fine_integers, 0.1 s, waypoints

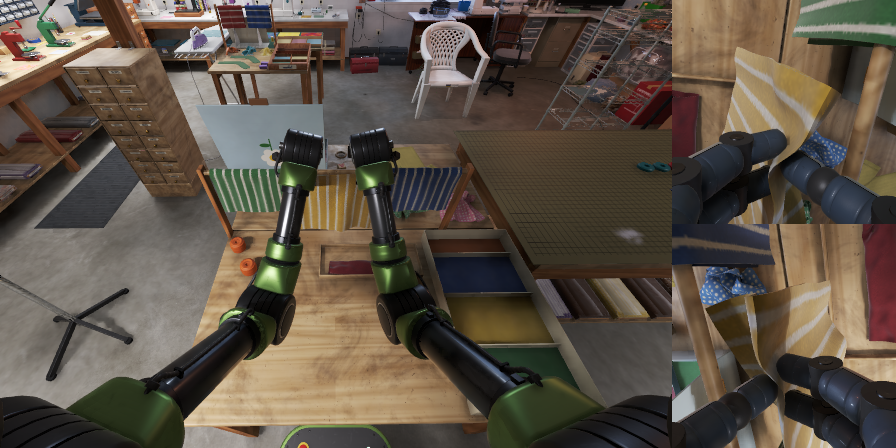R 737 -79 393, 35 -2 -94, -93 6 -35, 0, tips 0 -12 144, 12 4 146, -12 5 145. L 737 78 391, 35 3 -94, 93 7 35, 0, tips 0 7 144, 12 -7 146, -12 -8 145. Base. Head 0 48. Camera 115 0 881, 67 0 -74, 0 -100 0
73728,-7930,39278,-19673,20927,-3813,0,0,-1216,14405,1151,444,14579,-1151,458,14533,73749,7758,39135,19574,21013,3836,0,0,683,14371,1151,-725,14596,-1151,-815,14533,0,0,0,-14,8366

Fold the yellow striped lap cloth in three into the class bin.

68723,-7958,38547,-20090,21401,-3045,76,0,-917,14306,1151,206,14462,-1151,385,14474,68858,7772,38412,19977,21488,3157,0,0,490,14269,1151,-585,14501,-1152,-670,14490,31,-66,-3,-44,8369
